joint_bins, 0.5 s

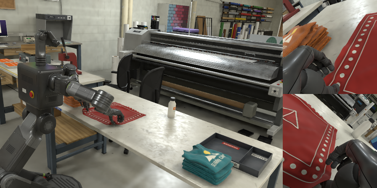R joints 89 89 -125 137 -3 -48 93, 370 -331 28, 28 0 -96, 96 -1 28, 29, tips 15 25 124, 21 69 125, 4 69 125, -12 69 121, -28 71 109. L joints 87 -1 -113 111 51 -115 166, 376 -4 31, 29 0 -96, -66 -73 -20, 29, tips 15 -25 124, 21 -69 125, 4 -69 125, -12 -68 122, -28 -71 109. Torso joints 280. Base. Camera -781 -1489 778, 73 60 -31, 65 -76 6

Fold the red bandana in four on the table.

131 144 139 137 178 129 85 76 128 128 128 128 128 128 128 128 128 128 128 128 128 128 128 140 152 120 163 120 142 102 76 128 128 128 128 128 128 128 128 128 128 128 128 128 128 128 128 128 128 128
